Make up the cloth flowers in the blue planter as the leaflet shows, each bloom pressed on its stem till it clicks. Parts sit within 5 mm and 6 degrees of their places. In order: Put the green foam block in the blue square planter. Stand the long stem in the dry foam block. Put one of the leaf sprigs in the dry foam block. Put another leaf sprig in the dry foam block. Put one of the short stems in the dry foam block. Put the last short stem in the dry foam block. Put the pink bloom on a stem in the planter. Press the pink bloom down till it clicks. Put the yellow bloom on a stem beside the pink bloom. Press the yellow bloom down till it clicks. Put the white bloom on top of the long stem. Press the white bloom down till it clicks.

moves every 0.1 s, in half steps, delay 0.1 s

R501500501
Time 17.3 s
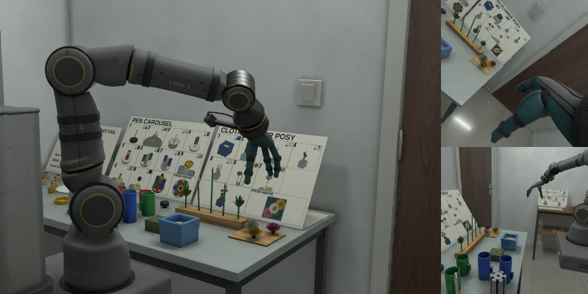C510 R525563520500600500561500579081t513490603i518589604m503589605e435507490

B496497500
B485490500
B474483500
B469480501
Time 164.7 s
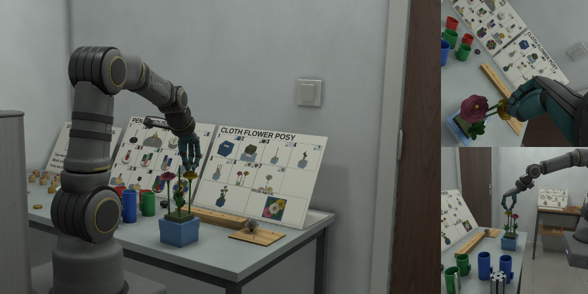C510 R483572587500600500546500589000t513536602i517545603m504548604e446507491

R503510500
R503510500m500502501
R501512499t500499500m499503501
R501514499
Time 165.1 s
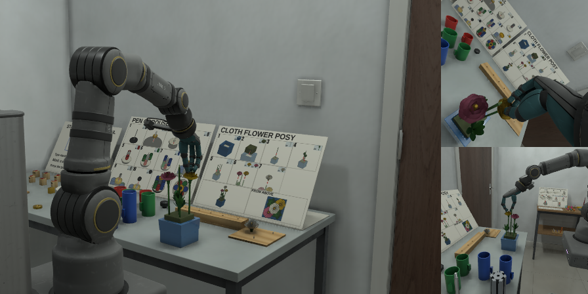C510 R484573587500600501546499589009t513528605i517551605m504549604e446507492

R501500501500500500500m499504502
R500500500499500501500m500505503
hold
R501500499m500504502
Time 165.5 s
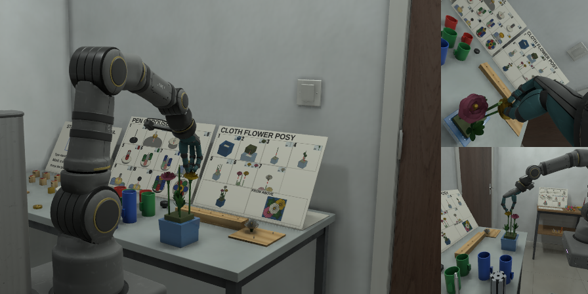C510 R484573587500600501546499589010t513528604i517551605m503550605e446507492

R501502499
hold
hold
R501500499
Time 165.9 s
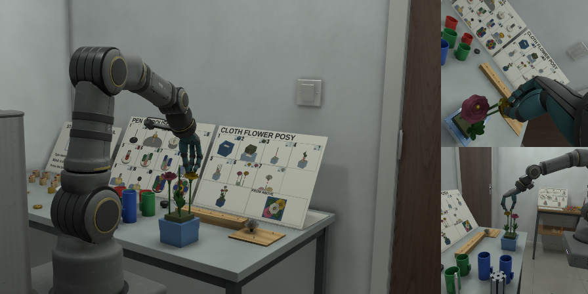C510 R484573587500600501546499589011t513528604i517551605m503552605e446507492

R501496499
R501490499
R500482500m500501501
R500476500m500499500
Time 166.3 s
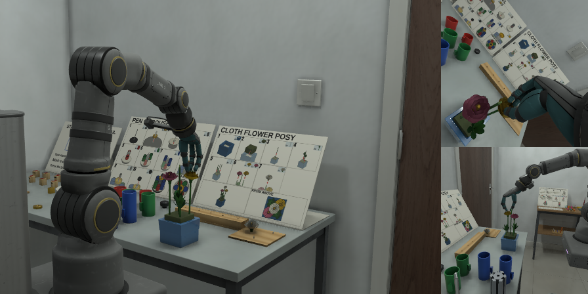C510 R484572587500600500546500589012t513528604i517551605m503554606e446507491

R500474500m500498499
R501480499m500498499
hold
R503494500
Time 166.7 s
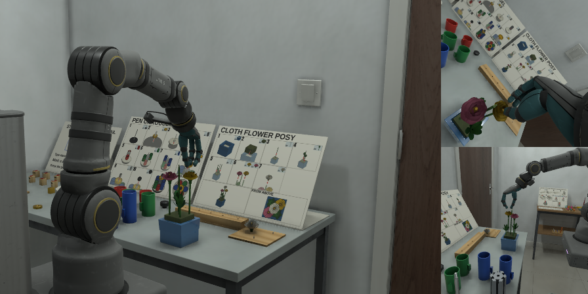C510 R483568587500600500546500589011t513528604i517551605m503552606e446507491

hold
hold
hold
hold
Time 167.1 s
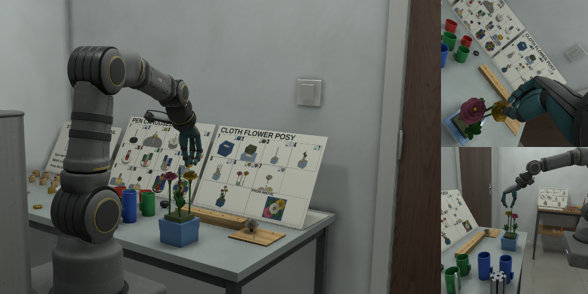C510 R484568587500600500546500589011t513528604i517551605m503552606e446507491

hold
R501502499
R501506499
R501510499
R503514500
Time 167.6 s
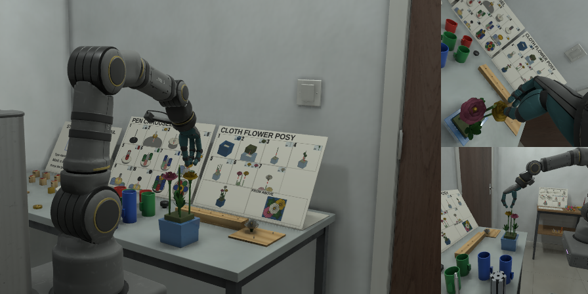C510 R484569587500600500546500589011t513528604i517551605m503552606e446507491

R501516501
R501516501
R500516500
R501516499
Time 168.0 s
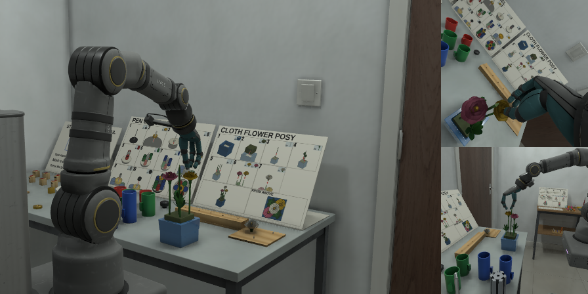C510 R484571587500600500546500589011t513528604i517551605m503552606e446507491

R501514499
R503512500500502500500
R503510500
R501510499
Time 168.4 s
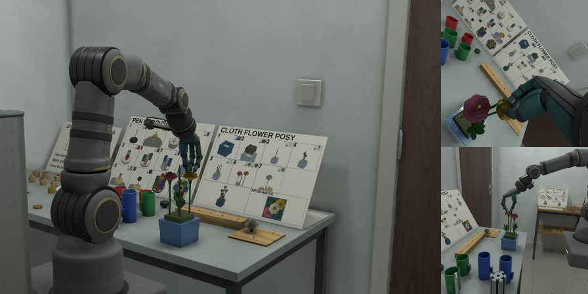C510 R484573587500600500546500589011t513528604i517551605m503552605e446507492

R501510499
R501512499
hold
hold
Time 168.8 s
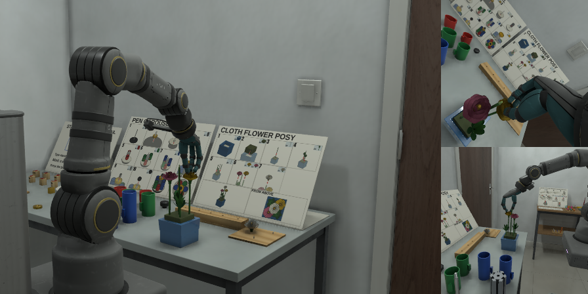C510 R484573587500600501547499588011t513527605i517551605m503551605e446507492

R501500501t500501500m501500501
hold
hold
hold
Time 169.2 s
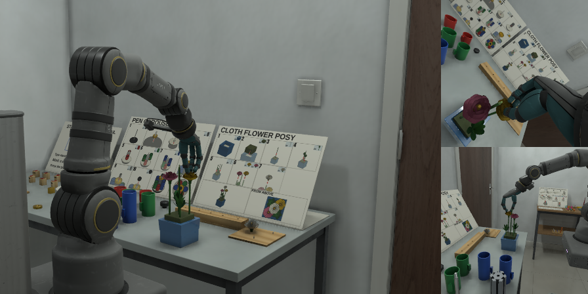C510 R484573587500600500547499588011t513527605i517551605m504551605e446507492

hold
R501502499t500502499m499500500
R501500499
R501492499
R501484499
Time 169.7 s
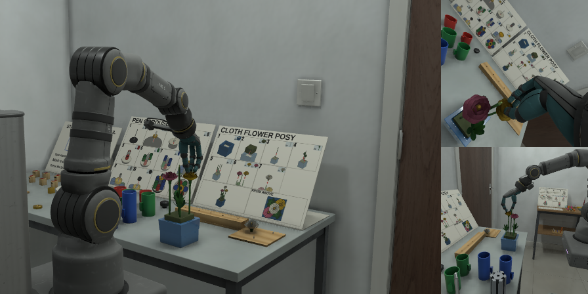C510 R484573587500600500547500588009t513529604i517551605m503551605e446507492

R500476500
R500476500t500499501
hold
hold
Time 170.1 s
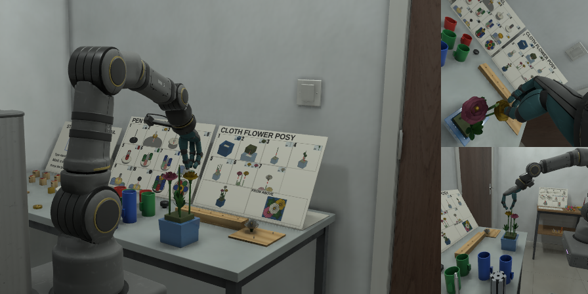C510 R483570587500600500547500588010t513528605i517551605m503551605e446507491

hold
hold
R514492503t500499500i500501500m500501500
R528486510t500493500i500507500m500507500
R556492522t500488500i500512500m500512500
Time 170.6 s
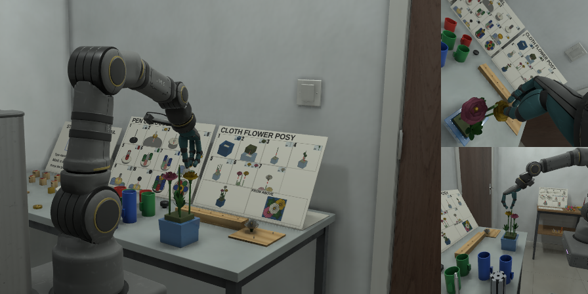C510 R484569587500600500547500588012t513527605i517551605m503551605e446507491

R582504534t500484500i500516500m500515500
R607520543t500485500i500514500m500514500
R622534548
R628546551500498500500
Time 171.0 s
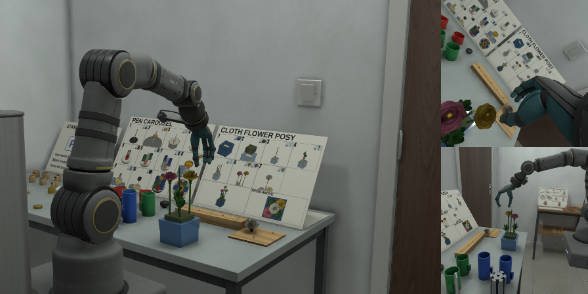C510 R496570592500600500547500588046t513510605i517569605m503568605e454510500

R628558551
R620574548
R610590543
R592608535
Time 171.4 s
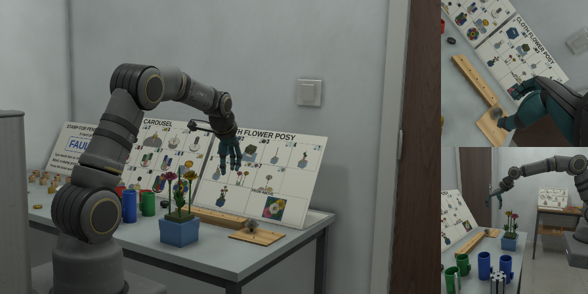C510 R514578600499600499546501589051t513507605i518571605m503571605e466519511

R575620529
R554626521
R536622513
R518604508
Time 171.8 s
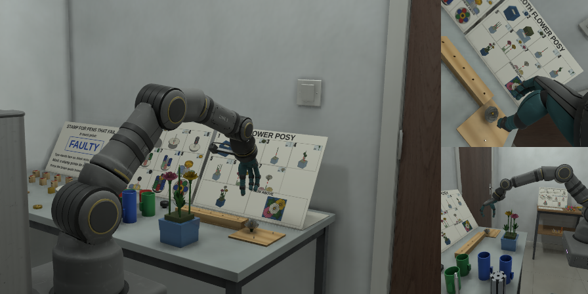C510 R526596604499600499546501589051t513507605i518571605m503571605e475529518

R508576503
R504546502
hold
hold
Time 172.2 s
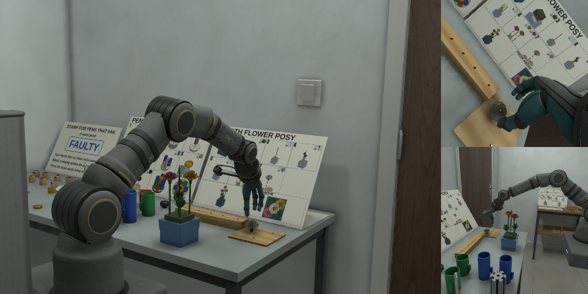C510 R528608605500600500546500589051t513507605i518571605m503571605e477533520

hold
hold
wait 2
R499510499
R499520499
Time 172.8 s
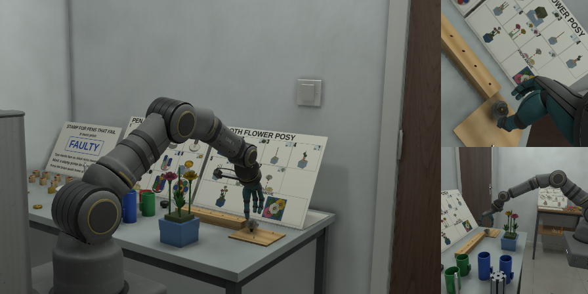C510 R528609605500600500546500589051t513507605i518571605m503571605e477533520

R499532499
R499538499
R499538499
R500534500
